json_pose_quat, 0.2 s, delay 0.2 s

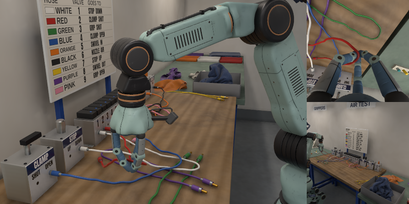R 391 271 127, 3 1 -100, 16 99 1, 0, tips 0 -5 147, 4 4 149, -5 3 149. Base. Camera 175 803 461, 28 -91 -30, -96 -29 -1
{"arm": {"position": [0.391, 0.271, 0.127], "rotation": [0.013, 0.080, 0.997, 0.005], "gripper": 0.000, "thumb": [0.000, -0.005, 0.147], "index": [0.004, 0.004, 0.149], "middle": [-0.005, 0.003, 0.149]}, "base": [0.000, 0.000, 0.000]}

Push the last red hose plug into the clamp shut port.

{"arm": {"position": [0.404, 0.254, 0.188], "rotation": [0.022, -0.039, 0.999, 0.006], "gripper": 0.056, "thumb": [0.000, 0.027, 0.123], "index": [-0.036, -0.020, 0.105], "middle": [0.035, -0.021, 0.106]}, "base": [0.000, 0.000, 0.001]}
